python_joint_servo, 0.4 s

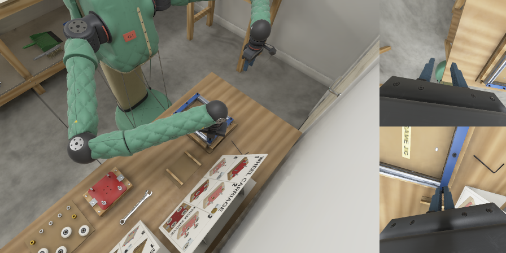R joints 81 39 -77 101 85 -99 -59, 795 -145 86, 0 0 -100, 87 49 0, 7. L joints 89 57 -79 116 -86 99 59, 692 272 152, -1 0 -100, -1 -100 0, 40. Torso joints 595. Base. Camera 1018 -549 974, -32 37 -87, 74 67 2
right.servo_j([1.422, 0.686, -1.338, 1.760, 1.475, -1.722, -1.033])
right.gripper.move(0.007)
left.servo_j([1.554, 0.992, -1.386, 2.021, -1.507, 1.726, 1.026])
left.gripper.move(0.040)
torso.move(0.595)
base.move(0.000, 0.000, 0.000)

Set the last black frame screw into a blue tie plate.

right.servo_j([1.410, 0.688, -1.343, 1.760, 1.464, -1.711, -1.035])
right.gripper.move(0.000)
